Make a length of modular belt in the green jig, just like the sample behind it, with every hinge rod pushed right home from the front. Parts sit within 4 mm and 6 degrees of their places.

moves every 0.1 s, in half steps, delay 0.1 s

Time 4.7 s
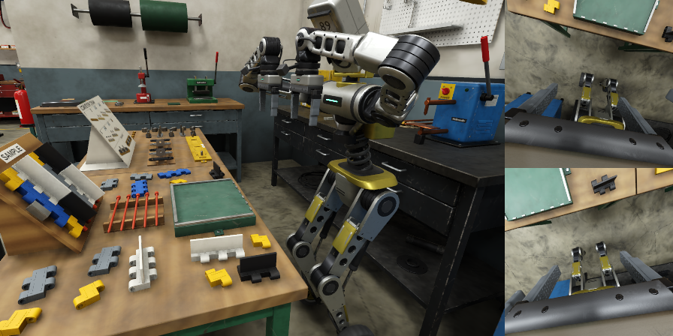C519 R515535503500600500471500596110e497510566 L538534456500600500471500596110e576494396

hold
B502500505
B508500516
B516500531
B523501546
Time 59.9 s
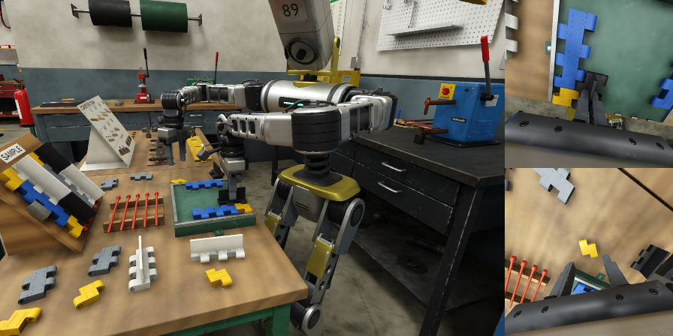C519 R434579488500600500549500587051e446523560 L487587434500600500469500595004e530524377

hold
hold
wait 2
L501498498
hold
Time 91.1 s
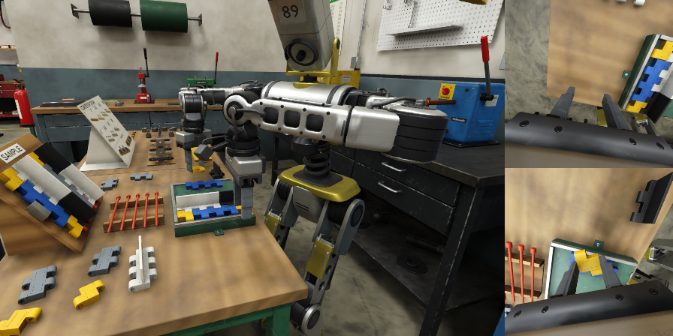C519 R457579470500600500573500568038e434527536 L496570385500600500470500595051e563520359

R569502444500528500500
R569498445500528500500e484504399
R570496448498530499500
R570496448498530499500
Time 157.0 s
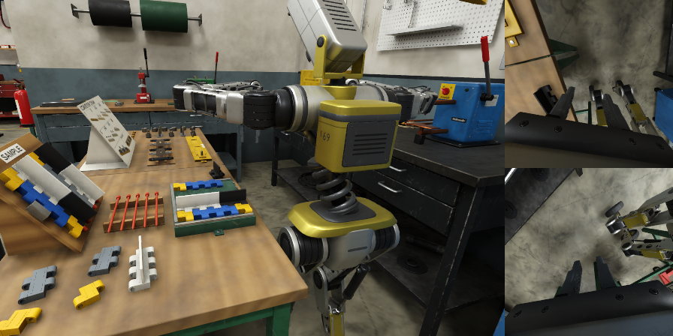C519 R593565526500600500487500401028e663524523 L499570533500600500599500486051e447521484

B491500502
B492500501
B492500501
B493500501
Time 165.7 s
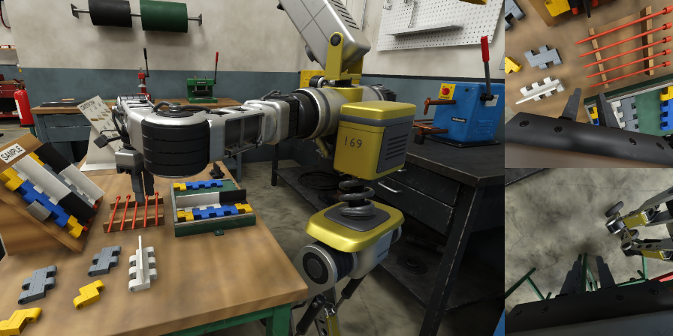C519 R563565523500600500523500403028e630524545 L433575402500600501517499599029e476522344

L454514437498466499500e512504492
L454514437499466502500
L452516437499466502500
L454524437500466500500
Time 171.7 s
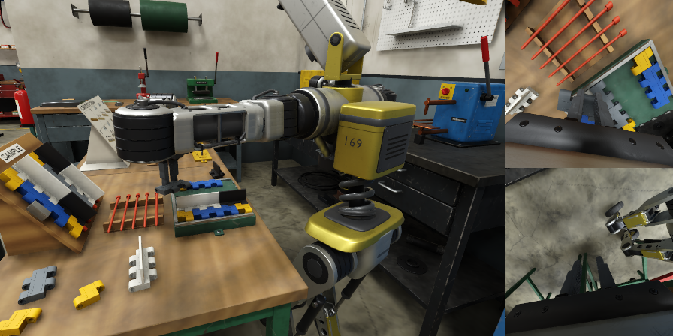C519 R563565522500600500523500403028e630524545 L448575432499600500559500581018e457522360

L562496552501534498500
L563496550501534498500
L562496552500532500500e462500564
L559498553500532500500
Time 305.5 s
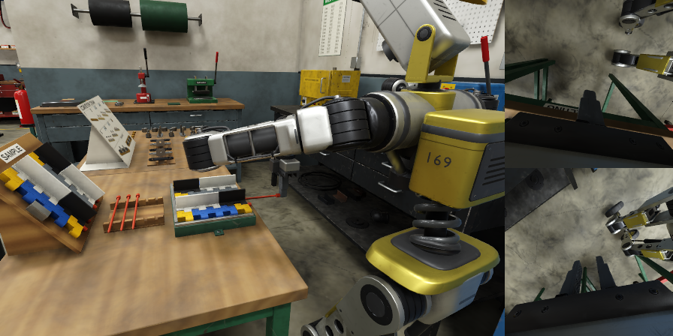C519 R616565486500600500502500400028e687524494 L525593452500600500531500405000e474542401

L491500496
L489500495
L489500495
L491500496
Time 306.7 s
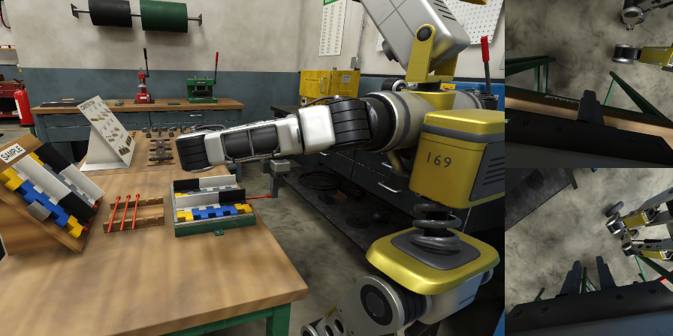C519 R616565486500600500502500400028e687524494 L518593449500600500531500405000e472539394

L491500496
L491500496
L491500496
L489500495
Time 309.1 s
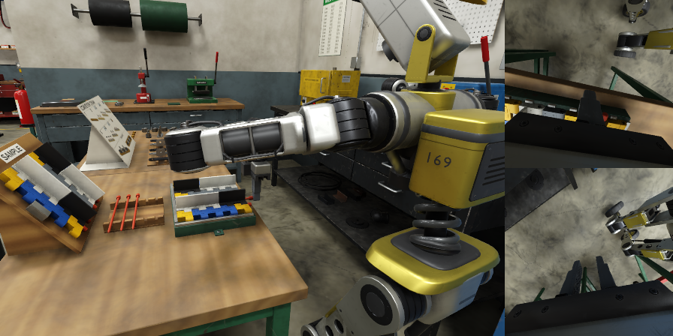C519 R616565486500600500502500400028e687524494 L504593444500600500531500405000e470535381

L489500495
L488500497
L490500498
L490500498
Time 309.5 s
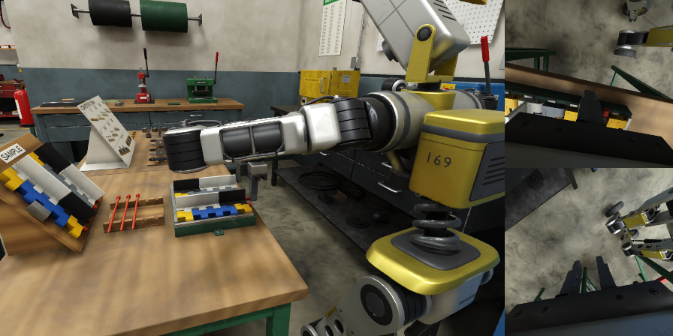C519 R616565486500600500502500400028e687524494 L502593443500600500531500405000e470534379

L493500497
L496500498
hold
hold
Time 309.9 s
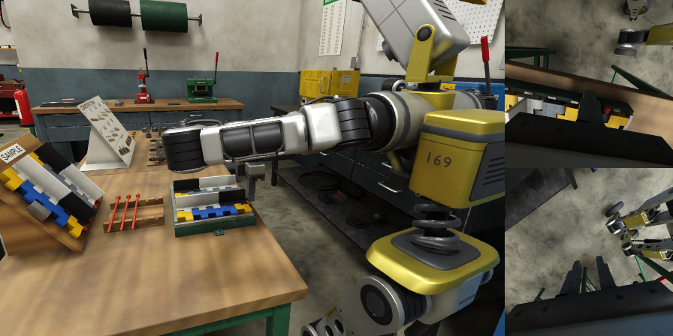C519 R616565486500600500502500400028e687524494 L501593443500600500531500405000e470534378

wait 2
L497500501
hold
L498500499
L496500498
L496500498
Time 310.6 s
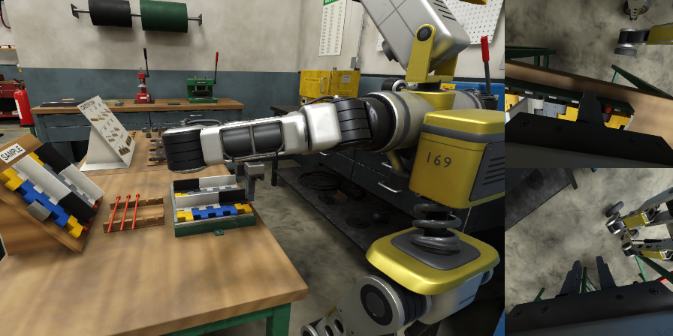C519 R616565486500600500502500400028e687524494 L500593443500600500531500405000e470533377

L496500498
L495502498
hold
L493502497
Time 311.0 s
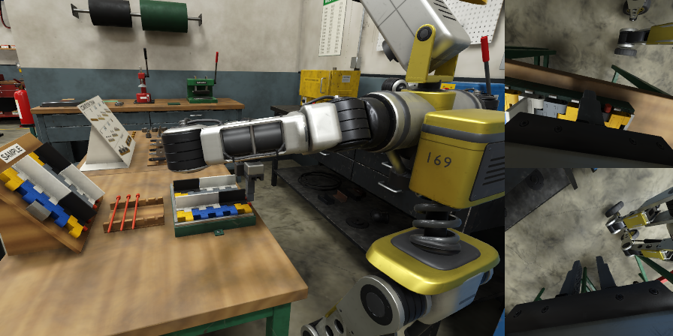C519 R616565486500600500502500400028e687524494 L500593443501600500531500405000e470533377

L491502496
L489502495
hold
hold
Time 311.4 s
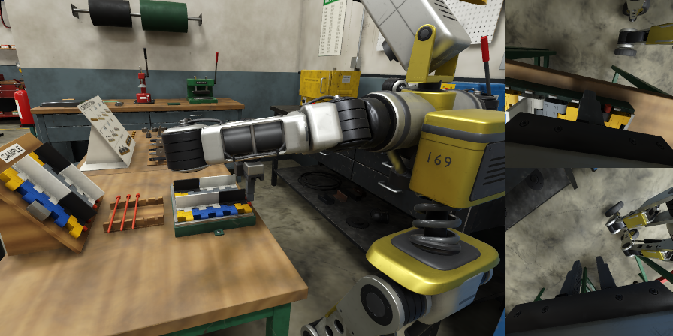C519 R616565486500600500502500400028e687524494 L500593443501600500531500405000e471533376

L498502499500500500500
hold
L498502499499500502500
hold
hold
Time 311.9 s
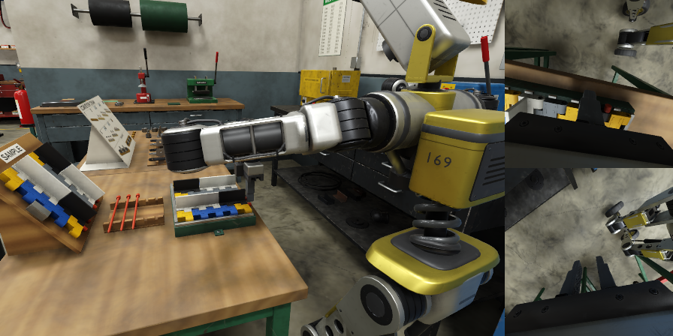C519 R616565486500600500502500400028e687524494 L500593443501600500531500405000e470533377

hold
L502490501
L508478501
L507460503
L501442503500498500500
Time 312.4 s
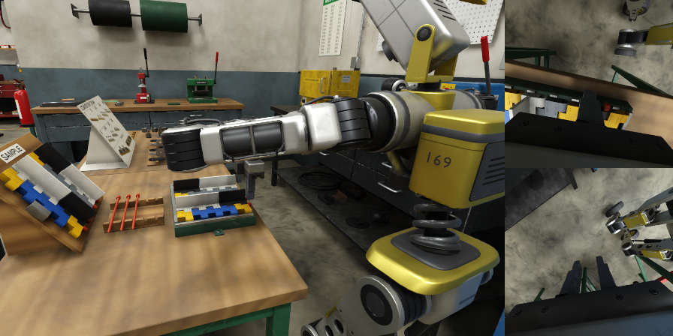C519 R616565486500600500502500400028e687524494 L501589443501600500531500405000e470532378

L486434496500490500500
L472438489500482500500
L453462487500474500500
L442488487500468500500
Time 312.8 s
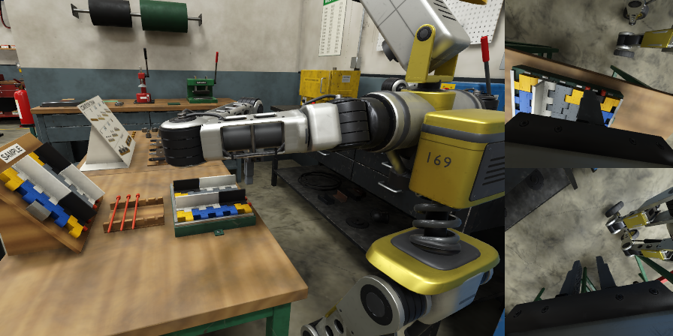C519 R616565486500600500502500400028e687524494 L498577442500600501538500407000e470529376

L439502485498464499500
L439504485500464500500
L439502484499466502500
L438500483499466502500
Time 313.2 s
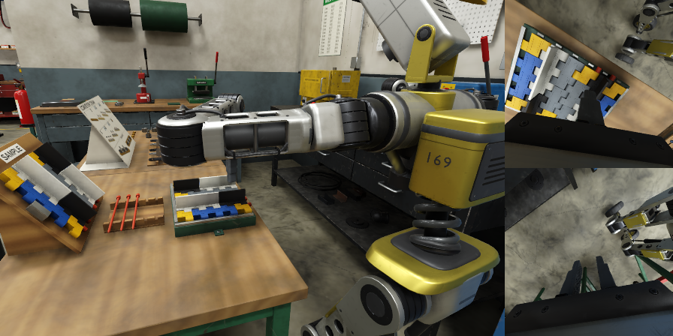C519 R616565486500600500502500400028e687524494 L485576439501600500560500420000e471527368

L438500483500466500500
L438500481500466500518
L438500483500466500500
L437502485499466502500
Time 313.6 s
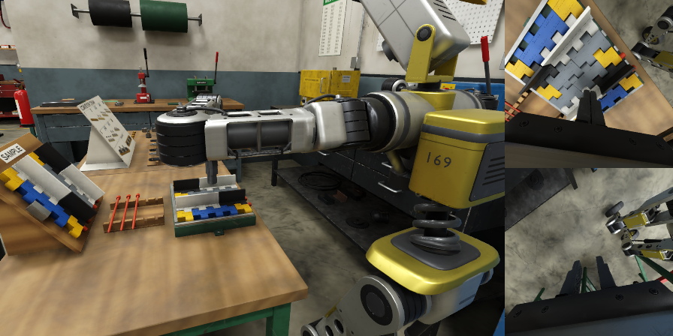C519 R616565486500600500502500400028e687524494 L469576435501600500581500442018e473525362

L439502485499464502500
L439502485500466500500
L439504485500466500500
L439504485499466502500
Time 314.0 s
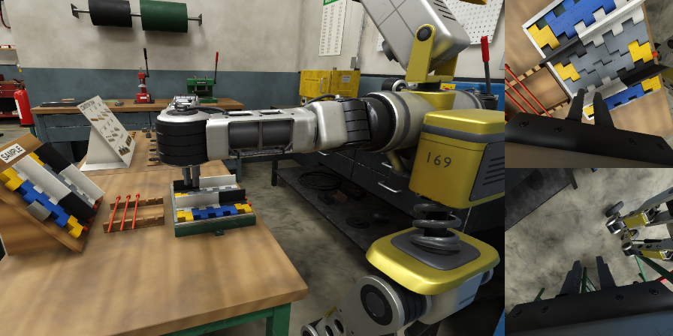C519 R616565486500600500502500400028e687524494 L457576432501600500593499462018e473524362

L439502485499466502500
L439502484500466500500
L437502485502466501500
L436500486501464503500
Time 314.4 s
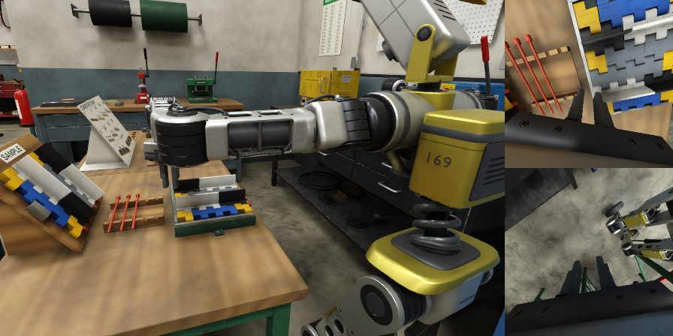C519 R616565486500600500502500400028e687524494 L443577428501600500599499488018e473525363

L436500486499466502500
L437502485500466500500
L437512485500466500500
L441524484499468502500e492504527
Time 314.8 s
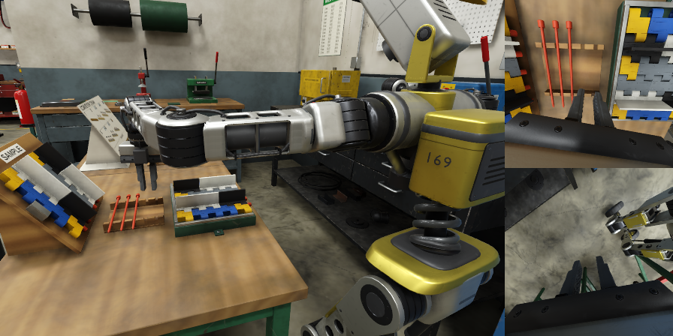C519 R616565486500600500502500400028e687524494 L427577425501600500598499518018e471527369

L462540492499480502500
L484548497500492500500
L495544498500498500500
L499532497
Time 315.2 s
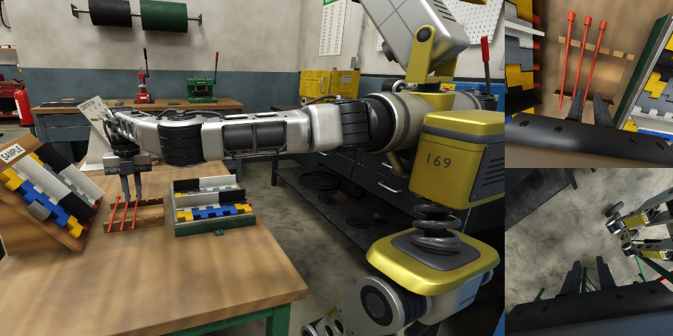C519 R616565486500600500502500400028e687524494 L420586423501600500595499531018e471529372

L501524498
L501518498
L500514500
L500510500
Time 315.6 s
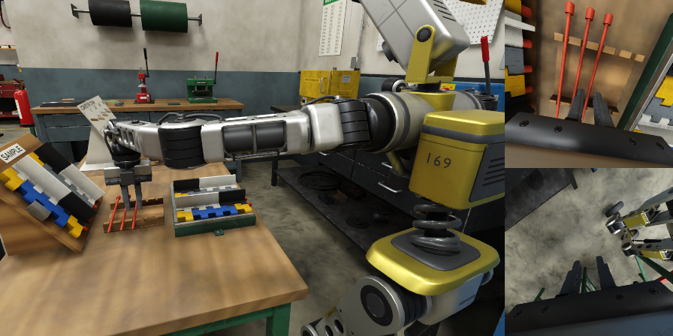C519 R616565486500600500502500400028e687524494 L420591423500600500595500531018e471530372

L501508498
hold
hold
hold
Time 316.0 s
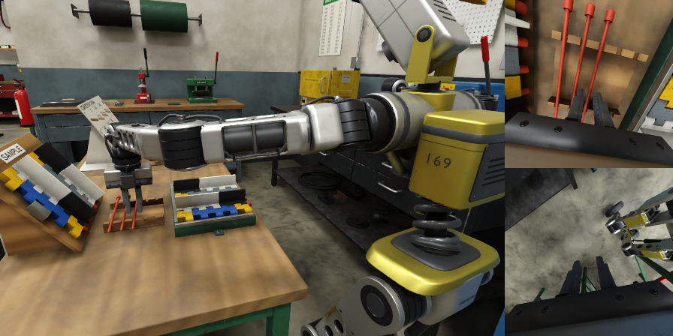C519 R616565486500600500502500400028e687524494 L420593422500600500595500531018e471530372

L500502500
L500504500
L502506501
L502508501
L502508501
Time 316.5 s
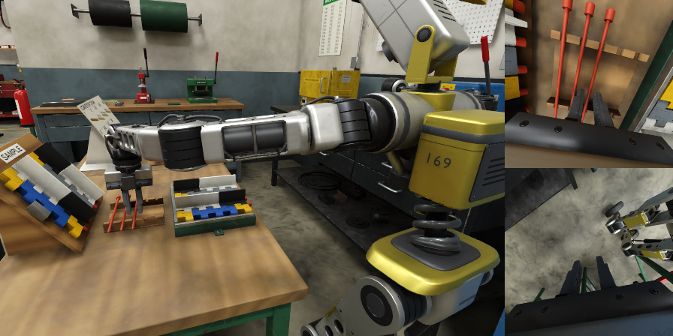C519 R616565486500600500502500400028e687524494 L420594422500600500595500531018e471530372

L500508500
L500508500
L499506502
hold
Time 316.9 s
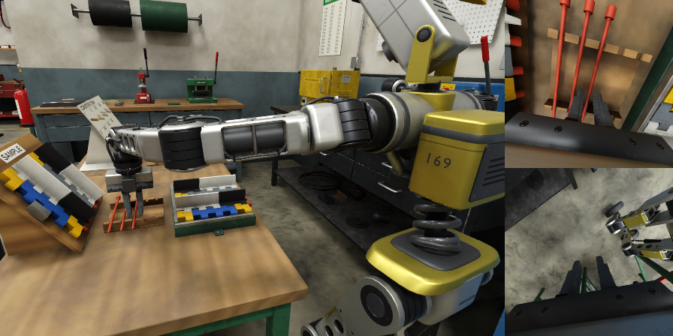C519 R616565486500600500502500400028e687524494 L420596423500600500595500531018e471531372

hold
L500500500
hold
hold
L500500500500500500482
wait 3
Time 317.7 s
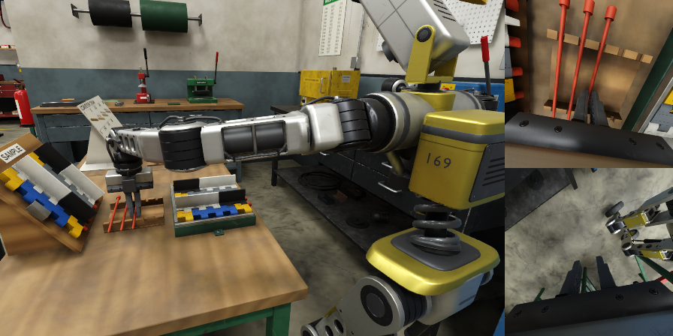C519 R616565486500600500502500400028e687524494 L420596423500600500595500531005e471531372

hold
hold
L500488500
L499474497
L499456497
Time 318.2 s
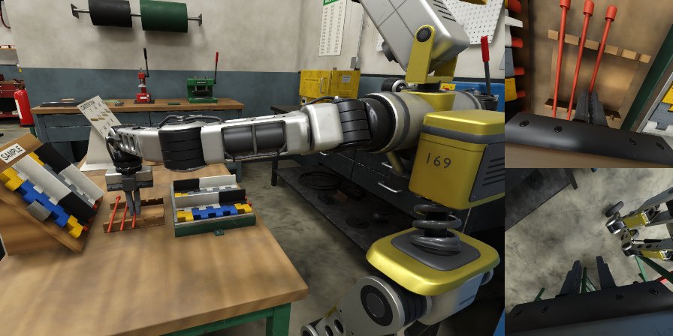C519 R616565486500600500502500400028e687524494 L420593423500600500595500531004e471530372

L503442499
L512426508500504500500
L523424513500512500500
L543448517500522500500
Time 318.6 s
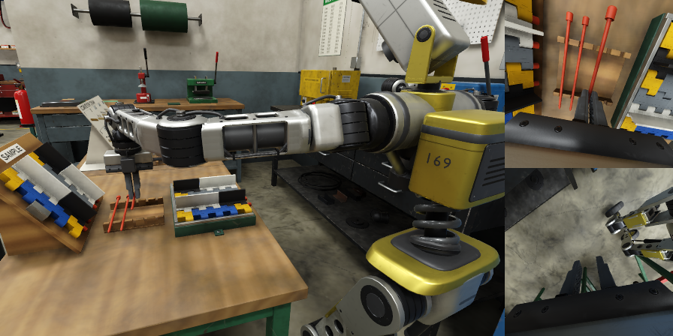C519 R616565486500600500502500400028e687524494 L423578424500600500596500527004e471527370

L563480522500530500500
L572498526498532499500
L572502526499532497500
L570504525501532498500
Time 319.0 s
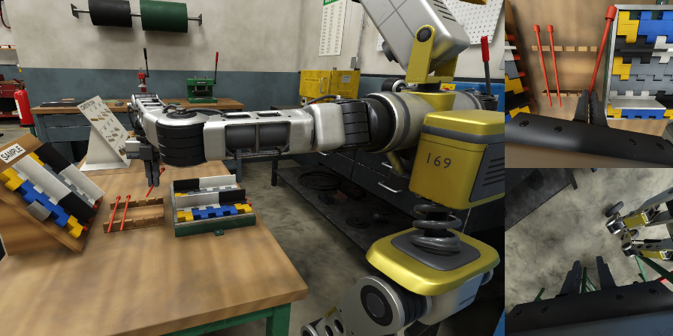C519 R616565486500600500502500400028e687524494 L438575429500600500600500503004e472526366

L569504527501532498500
L569500527500534500500
L569498527500534500500
L569498527501532498500
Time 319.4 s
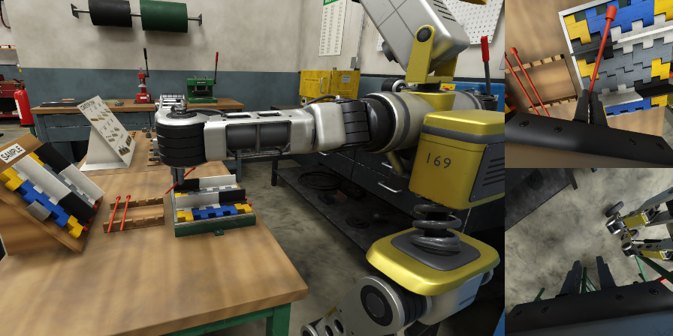C519 R616565486500600500502500400028e686524494 L453575435499600500597501478004e472526365

L570500530501532498500
L570500530500532500500e495500520
L569498527500534500500
L570500525500534500500
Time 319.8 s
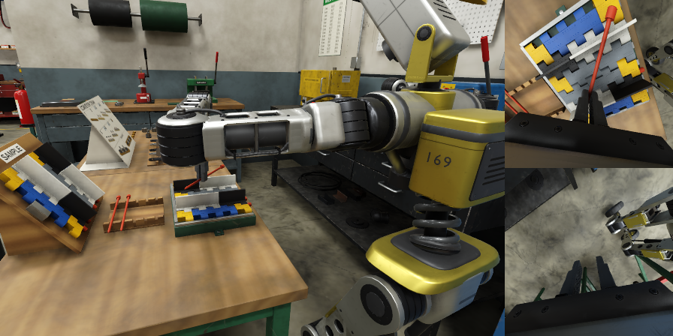C519 R616565486500600500502500400028e687524494 L469575441500600500589501454004e471526369

L571502523498532499500
L568500524499532497500
L565500525501532498500
L567500526500532500500
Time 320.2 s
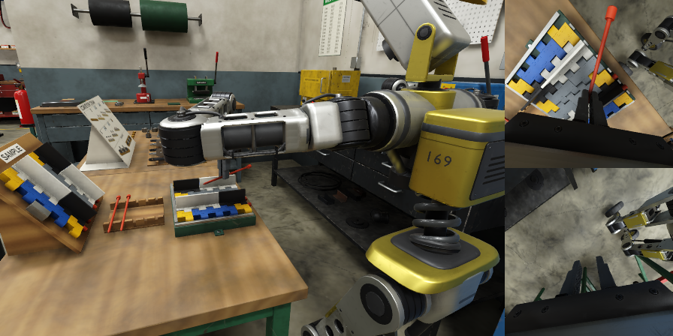C519 R616565486500600500502500400028e687524494 L484575446500600500574500433004e470529376

L569500527500534500500e496506547
L571500528500534500500
L571500528501532498500
L571500528501532498500
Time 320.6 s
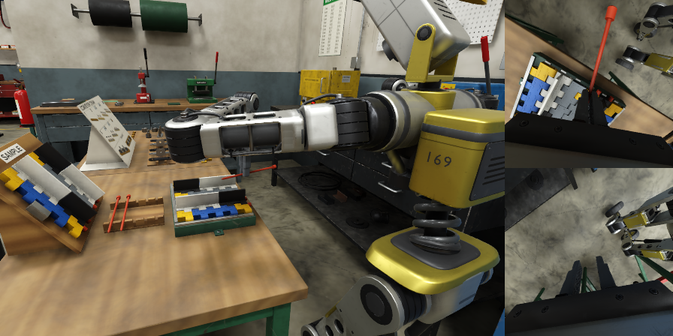C519 R616565486500600500502500400028e687524494 L500575452500600500555500416004e470531388

L571500528500532500500
L566516523500530500500
L554534520500528500500
L527548512501518498500
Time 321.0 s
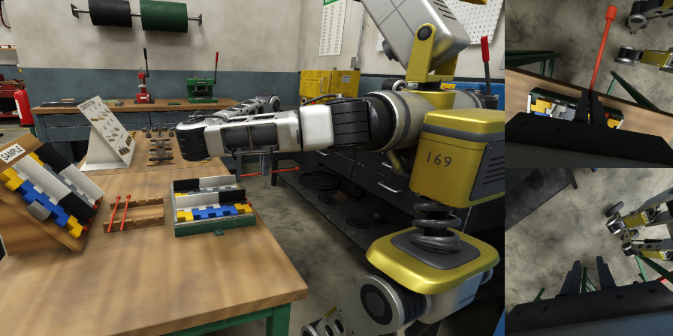C519 R616565486500600500502500400028e687524494 L514579458500600500534500406004e472535400

L504554506
L496544500
L498530499500500500500
L500522500
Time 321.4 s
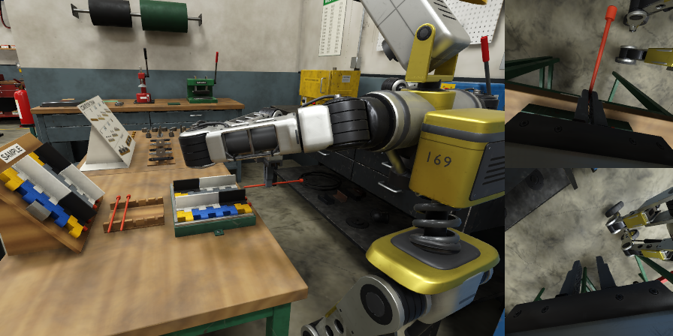C519 R616565486500600500502500400028e687524494 L514588458501600500531500405004e473539400

L501518503
L500512500
L500510500
L500508500
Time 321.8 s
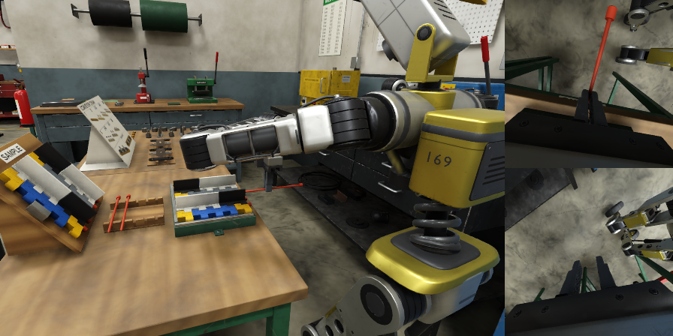C519 R616565486500600500502500400028e687524494 L514592459500600500531500405004e473540399

hold
L500502500
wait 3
L498498499
L495498498
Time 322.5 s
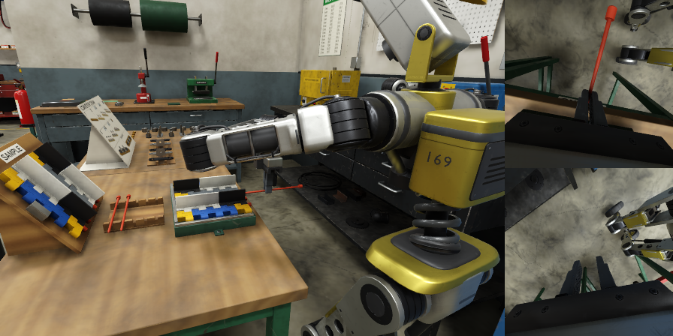C519 R616565486500600500502500400028e687524494 L514593459500600500531500405004e473541399

L494498495
L494498495
L491500496
L491500496
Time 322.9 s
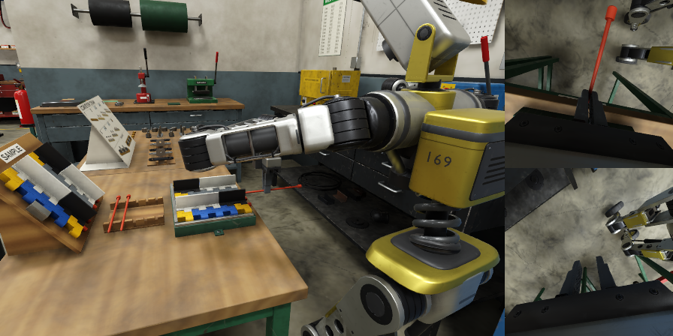C519 R616565486500600500502500400028e687524494 L513592458501600500531500405004e473540397

L493500497
L493500497
L491500496
L491500496
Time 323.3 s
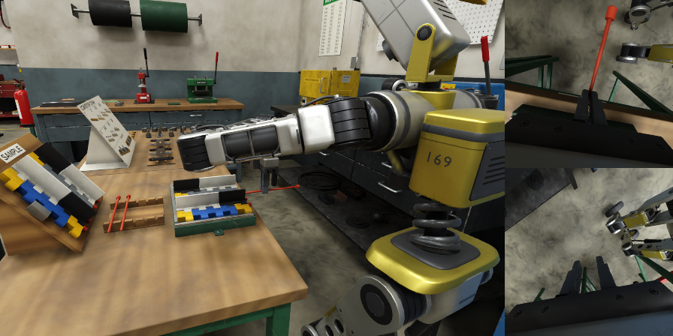C519 R616565486500600500502500400028e687524494 L511592457501600500531500405004e472540396

L494500499
hold
L500500500
hold
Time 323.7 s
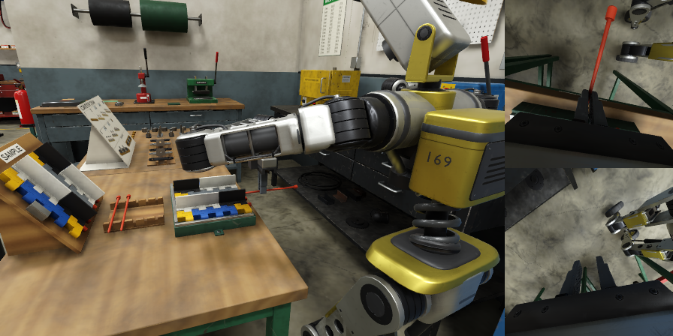C519 R616565486500600500502500400028e687524494 L510592457500600500531500405004e472540395

hold
L496500498
L492500499
L490500498
L490500498
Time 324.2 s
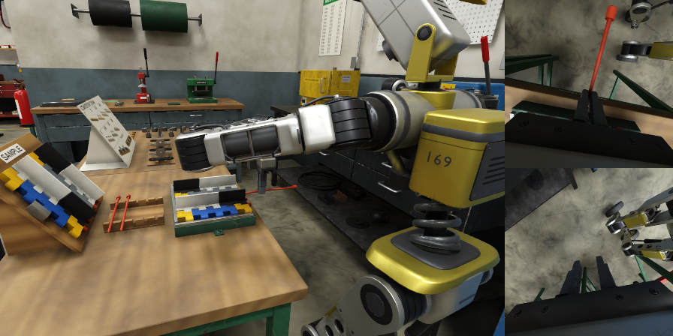C519 R616565486500600500502500400028e687524494 L509592456501600500531500405004e472539394

L489500500
L488500497
L489500495
L491500496
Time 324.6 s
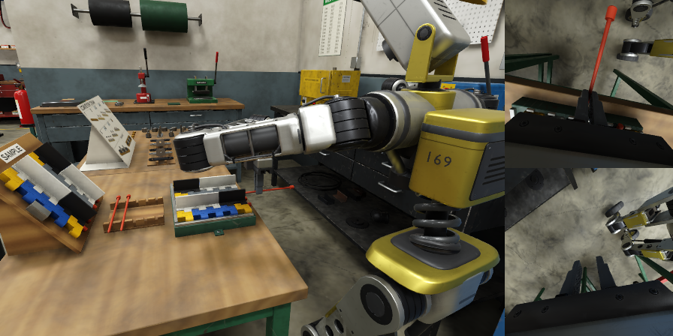C519 R616565486500600500502500400028e687524494 L506592456500600500531500405004e472539393

L488500497
L488502497
L489502495
L489500495
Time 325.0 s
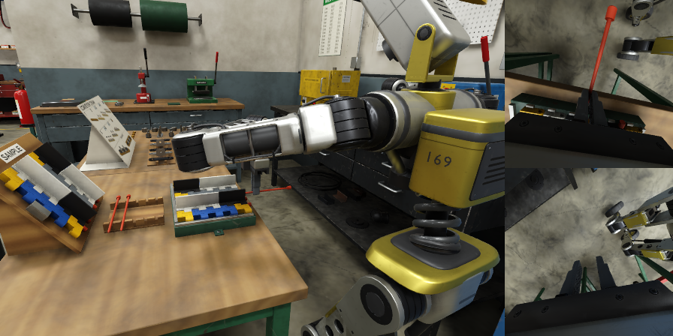C519 R616565486500600500502500400028e687524494 L504592455500600500531500405004e471538390

L490500498
L490500498
L489500495
L489498495
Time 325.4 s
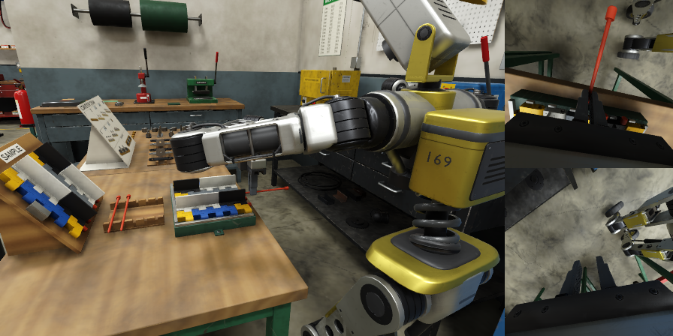C519 R616565486500600500502500400028e687524494 L501592454500600500531500405004e471537388

L490498498
L490500498
L491500496
L491500496
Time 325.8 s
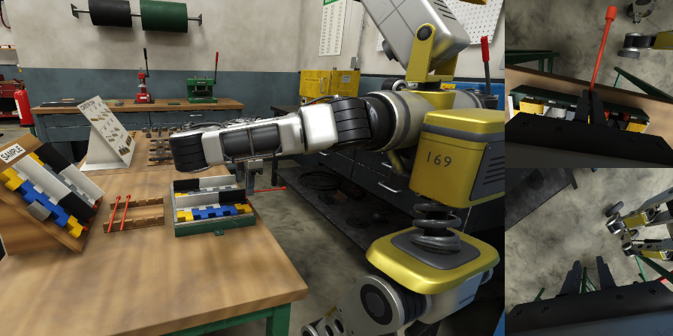C519 R616565486500600500502500400028e687524494 L499592453501600500531500405004e471537387

L490500498
L490500498
L492500499
hold
